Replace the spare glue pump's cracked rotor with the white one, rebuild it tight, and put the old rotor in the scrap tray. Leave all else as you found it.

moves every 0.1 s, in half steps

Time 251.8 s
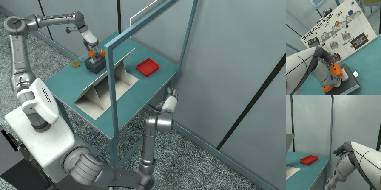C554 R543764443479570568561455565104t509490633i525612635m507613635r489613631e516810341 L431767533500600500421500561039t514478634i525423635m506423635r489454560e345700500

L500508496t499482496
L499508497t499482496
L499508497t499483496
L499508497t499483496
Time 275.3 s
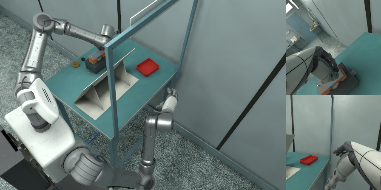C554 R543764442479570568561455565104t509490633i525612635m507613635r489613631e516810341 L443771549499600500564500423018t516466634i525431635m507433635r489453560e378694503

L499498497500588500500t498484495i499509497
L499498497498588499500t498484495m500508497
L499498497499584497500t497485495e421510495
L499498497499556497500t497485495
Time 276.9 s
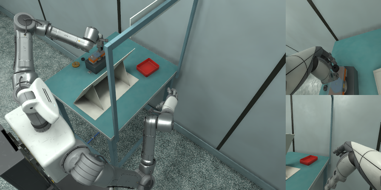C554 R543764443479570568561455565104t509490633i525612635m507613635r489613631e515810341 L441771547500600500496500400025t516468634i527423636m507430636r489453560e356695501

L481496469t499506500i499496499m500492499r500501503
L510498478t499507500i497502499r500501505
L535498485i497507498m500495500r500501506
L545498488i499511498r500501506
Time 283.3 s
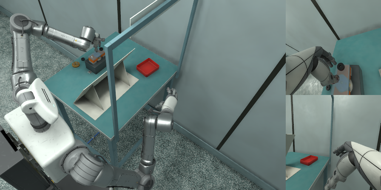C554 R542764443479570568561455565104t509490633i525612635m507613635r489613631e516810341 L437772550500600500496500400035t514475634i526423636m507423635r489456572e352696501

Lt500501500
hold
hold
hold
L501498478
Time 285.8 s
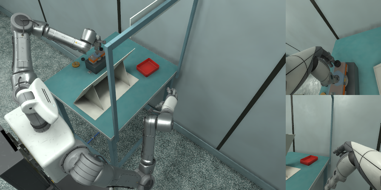C554 R542764443479570568561455565104t509490633i525612635m507613635r489613631e516810342 L439772545500600501497501400039t514475634i524417636m507423635r489456572e354695501

L548498488i501510499
L547498489i500514499
L545498493i499513499m501508499
L526498512i500504500m501513498
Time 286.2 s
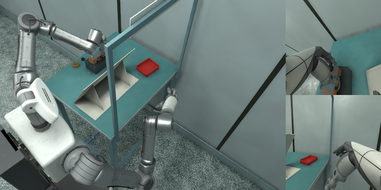C554 R543764443479570568561455565104t509490633i525612635m507613635r489613631e516810341 L449772544499600500497500400039t514476634i525426635m507416637r489456572e363695502

L503498531i500497500m500511498
L485498540m500503499
L475500537m500498500e493502501
L464498524
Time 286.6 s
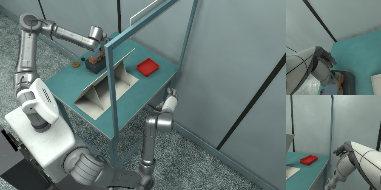C554 R543764443479570568561455565104t509490633i525612635m507613635r489613631e516810341 L447772552499600500496500400035t514476634i525424635m507425635r489456572e362695503

L456496505
L449498488t501495500
L456498471t501493499
L478498461
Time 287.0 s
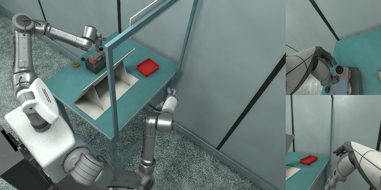C554 R543764443479570568561455565104t509490633i525612635m507613635r489613631e515810341 L438772550500600500496500400036t514476634i525423635m507423635r489456572e353696501

L501498457t500499500
L520498468t500501500
L531498481
L542498486t500501500i501505500
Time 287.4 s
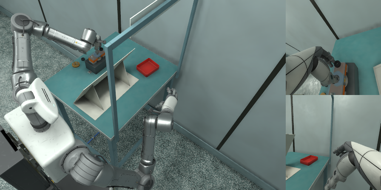C554 R542764443479570568561455565104t509490633i525612635m507613635r489613631e516810341 L440772545500600501497500400040t514475634i524415636m507423635r489456572e354695501

L547498489i501510499e546494507
L544498490i501513499m500501500e545496506
L542498494i500512498m501507499e540498506
L526498510i500504499m501512498e527502505
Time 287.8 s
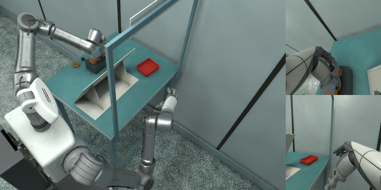C554 R543764443479570568561455565104t509490633i525612635m507613635r489613631e516810341 L447772545499600500497500400041t514476634i526425635m506413637r489456572e362694502

L503498527i499498500m501512498e511504504
L484498537i499496501m500505499
L475498537m500499500
L467498523
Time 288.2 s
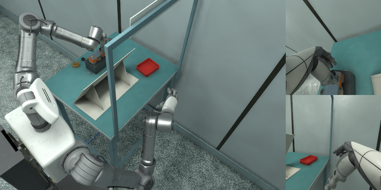C554 R543764442479570568561455565104t509490633i525612635m507613635r489613631e516810341 L448772551499600500496500400035t514476634i525424635m507426635r489456572e362695503

L460498506m500497501
L455498487t501496500
L459498471t501493499
L478498461t500497500
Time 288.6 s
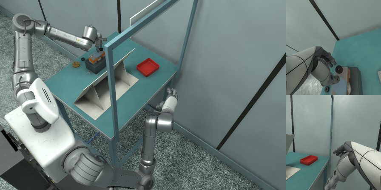C554 R543764442479570568561455565104t509490633i525612635m507613635r489613631e516810341 L440772551500600500496500400037t514477634i525424635m507423635r489456572e353696501

L500498459
L519498469t500501500e518492501
L530498482e534492505
L541496488e542494507
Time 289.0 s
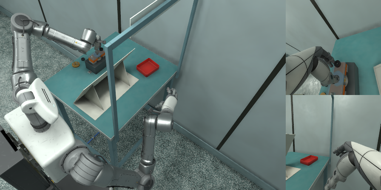C554 R542764443479570568561455565104t509490633i525612635m507613635r489613631e516810342 L439772545499600500498500400039t514475634i523417636m507423636r489456572e354695501

L550498488i503508499
L554498489i504512499
L551496494i501514499m501501500
L539496508i500512498
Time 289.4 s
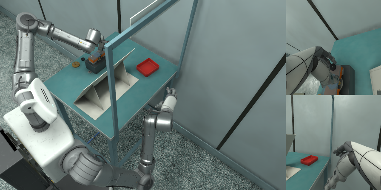C554 R542764443479570568561455565104t509490633i525612635m507613635r489613631e516810341 L444772545499600500499500400042t514476634i527420636m503416637r489456572e362694502

L513498526i499504499m503511497
L486496538i499497500m502506498
L471496536i499495501m501501500
L462498523i500496501m500499501
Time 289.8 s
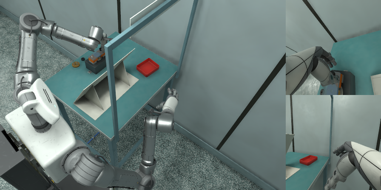C554 R543764442479570568561455565104t509490633i525612635m507613635r489613631e516810341 L447772552499600500496500400035t514476634i525425635m507425635r489456572e362696503

L463500505
L479500488t501496500e484496496
L497498476t501494500
L507498479t501496500
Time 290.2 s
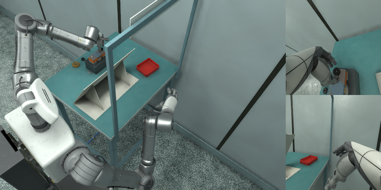C554 R543764443479570568561455565104t509490633i525612635m507613635r489613631e516810341 L443772550500600500496500400037t514476634i526423636m507423635r489456572e358695502

Lt500499500
hold
Lt500501500
hold
L499496497
hold
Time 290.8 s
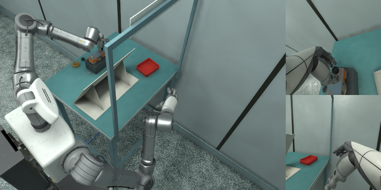C554 R543764443479570568561455565104t509490633i525612635m507613635r489613631e516810341 L443772549500600500496500400036t514476634i526423636m507423635r489456572e358695502

L500496496
hold
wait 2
Lt501496500i500504500m500504500
Lt501495500i500505500m500505500
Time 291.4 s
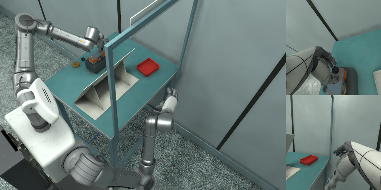C554 R543764443479570568561455565104t509490633i525612635m507613635r489613631e516810341 L443772549500600500496500400035t514475634i526424636m507424636r489456572e358695502

Lt501495500i500506500m500506500
Lt501496500i500506500m500506500
Lt501496500i500506500m500506500
Lt501496500i500506500m500501500
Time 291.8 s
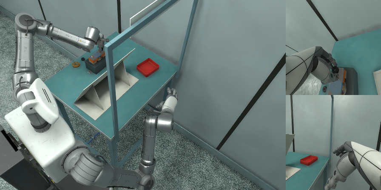C554 R543764443479570568561455565104t509490633i525612635m507613635r489613631e516810341 L443772549500600500496500400023t515469634i526431636m507430636r489456572e358695502

Lt500500499i500502499m500502499
Lt500494498i499504498m500505498r500500499
Lt501489497i499506498m499508497r500500497
Lt501488497i499507498
L499498497500524500500t501489497r500500497
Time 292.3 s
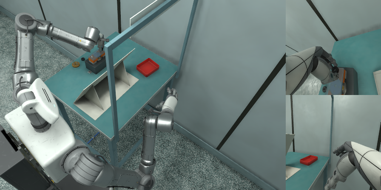C554 R543764443479570568561455565104t509490633i525612635m507613635r489613631e516810341 L443772549499600500494500400019t516468634i526433635m506432636r489456569e358695502

L499498497500568500500t501490497r500500497
L499498497498596499500t501489497r500500497e439510487
L497498496499606497500t501487497i498507498r500500497
L501498494499602497500t501485496i498511497m500505498r500499497
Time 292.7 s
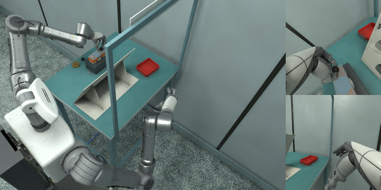C554 R542764443479570568561455565104t509490633i525612635m507613635r489613631e516810341 L443772549499600500433499426017t516466633i526430636m506435634r489456565e346697500

L502496496501588498500t500486496r500499497
L505496496501578498500t500487496i498513496r500499497
L506496494499578497500t500486496i498515495m501502499e516520513
L506496489498580499500t500486496i498516495m501500500r500499498e519548524
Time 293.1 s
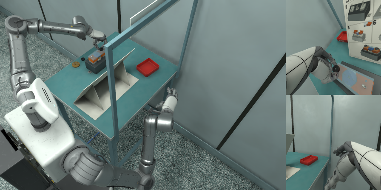C554 R543764443479570568561455565104t509490633i525612635m507613635r489613631e516810341 L442772551500600501403500475014t516465633i526430636m506440633r489455561e345699500

L505494487498582499500t500486496m501498501e529560530
L505494487497592501500t500486496i498514496m501497502r500499499e553556532
L504496484497606501500t499486496i498514496m501496502e584552535
L502496483497612501500t499487496e611550536
